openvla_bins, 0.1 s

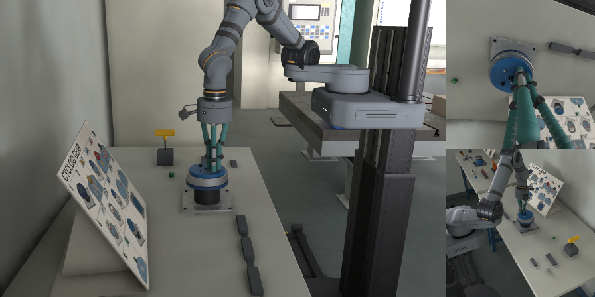R -27 52 1204, -2 95 30, 86 17 -49, 13. Base. Camera 532, 2 -95 -30

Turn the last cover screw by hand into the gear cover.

128 128 128 129 94 118 26 128 128 128
